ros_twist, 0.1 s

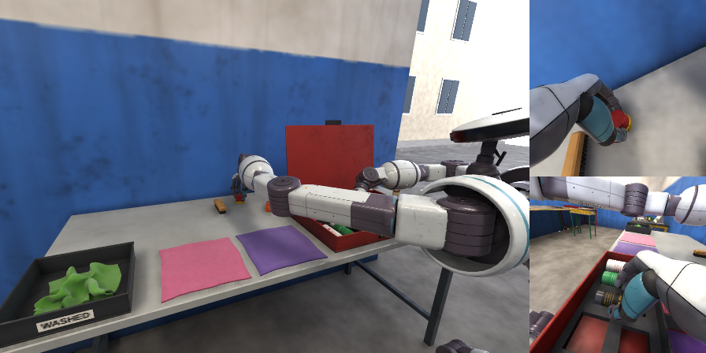R 531 87 868, -45 16 -88, 5 99 16, 45, tips 22 24 153, 30 89 154, 6 89 154. L 1064 430 858, 0 0 -100, -99 -17 0, 39, tips 21 -25 153, 30 -85 155, 6 -85 155. Base. Camera -202 868 1361, 87 -40 -28, -41 -91 2

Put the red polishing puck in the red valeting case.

right_twist: {linear: {x: 0.000, y: 0.000, z: 0.000}, angular: {x: 0.00, y: 0.00, z: 0.00}}
right_gripper: {position: 0.046}
right_thumb: {thumb_x: -0.006, thumb_y: 0.015, thumb_z: 0.004}
right_index: {index_x: 0.000, index_y: 0.000, index_z: 0.000}
right_middle: {middle_x: 0.000, middle_y: 0.000, middle_z: 0.000}
left_twist: {linear: {x: 0.000, y: 0.000, z: 0.000}, angular: {x: 0.00, y: 0.00, z: 0.00}}
left_gripper: {position: 0.024}
left_thumb: {thumb_x: 0.000, thumb_y: 0.000, thumb_z: 0.000}
left_index: {index_x: 0.001, index_y: 0.014, index_z: 0.001}
left_middle: {middle_x: 0.000, middle_y: 0.000, middle_z: 0.000}
cmd_vel: {linear: {x: 0.000, y: 0.000}, angular: {z: 0.00}}
